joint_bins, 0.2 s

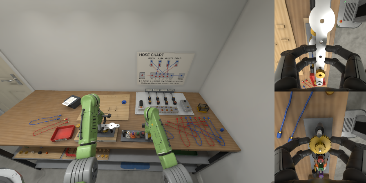R joints -17 -6 48 68 126 140 -37, 486 -69 51, 0 1 -100, -100 -1 0, 48, tips 18 -32 130, 18 32 131, -18 31 131, -18 -31 130. L joints 10 -15 76 57 108 161 99, 484 272 148, 0 0 -100, -100 -1 0, 18, tips 19 18 129, 18 -16 130, -18 -16 130, -18 18 130. Torso joints 777. Base. Camera 119 4 775, 77 3 -63, 3 -100 0

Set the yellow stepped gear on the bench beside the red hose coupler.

128 128 128 128 128 128 128 80 128 131 128 128 124 128 128 125 128 128 131 128 128 128 128 128 128 128 128 6 128 128 128 128 128 128 128 128 128 128 128 128 128 128 128 128
